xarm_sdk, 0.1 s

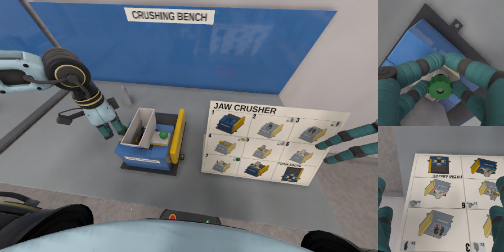R 284 -368 271, 0 0 -100, 0 100 0, 112, tips 19 -66 131, 19 66 131, -19 66 131, -19 -66 131. L 353 280 185, 0 0 -100, 78 62 0, 0, tips 19 10 127, 19 -4 125, -19 -20 130, -19 19 130. Camera 126 7 542, 60 5 -79, 9 -100 0
right.set_servo_cartesian([283.8, -367.6, 271.2, -179.9, -0.1, -180.0])
right.set_gripper_position(850)
right.move_thumb(18.6, -65.9, 131.1)
right.move_index(18.6, 65.7, 131.2)
right.move_middle(-18.6, 65.7, 131.2)
right.move_ring(-18.6, -65.7, 131.2)
left.set_servo_cartesian([352.8, 279.6, 184.7, 179.9, -0.1, 128.6])
left.set_gripper_position(0)
left.move_thumb(18.6, 9.9, 127.0)
left.move_index(18.6, -4.1, 125.2)
left.move_middle(-18.6, -20.0, 130.4)
left.move_ring(-18.6, 19.1, 130.0)

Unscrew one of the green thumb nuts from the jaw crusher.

right.set_servo_cartesian([283.8, -367.7, 271.0, -180.0, -0.1, -180.0])
right.move_thumb(18.6, -65.8, 131.2)
left.set_servo_cartesian([355.8, 279.9, 185.2, 180.0, -0.2, 120.6])
left.move_thumb(18.6, 10.9, 127.0)
left.move_index(18.6, -5.1, 125.2)
left.move_middle(-18.6, -3.9, 124.4)
left.move_ring(-18.6, 4.1, 124.0)
